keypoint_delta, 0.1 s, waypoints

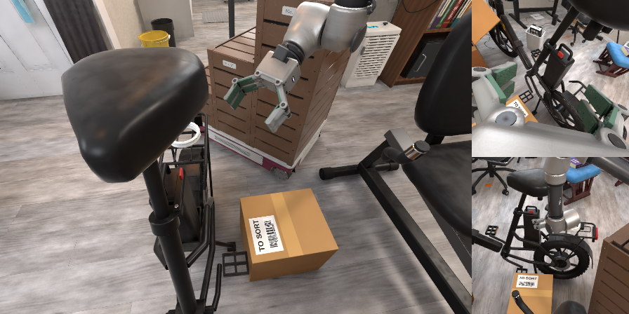R 25 299 396, -58 56 -58, -71 0 71, 112. Camera 1010, -1 74 67, 100 1 0

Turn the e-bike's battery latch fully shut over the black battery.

done
